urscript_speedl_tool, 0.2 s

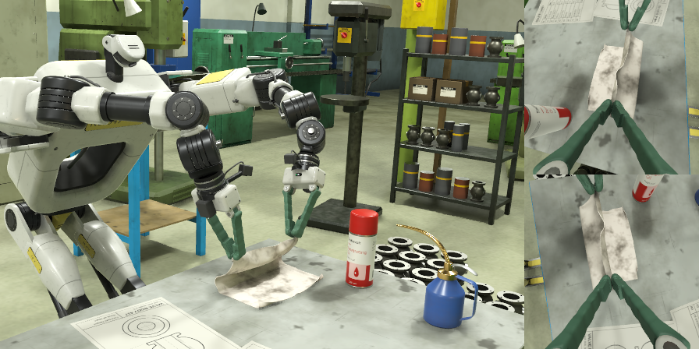R -38 483 1282, 32 93 17, 74 -13 -66, 1. L 96 485 1438, -16 85 -50, -78 20 59, 0. Camera 1386, 1 23 97, 100 -4 0

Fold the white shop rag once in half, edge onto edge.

speedl(in_tool([-0.042, 0.126, 0.120, -0.12, 0.00, -0.03]), a=5) # right
rq_move(248) # right
speedl(in_tool([-0.057, -0.112, 0.127, 0.17, 0.01, 0.09]), a=5) # left
rq_move(248) # left
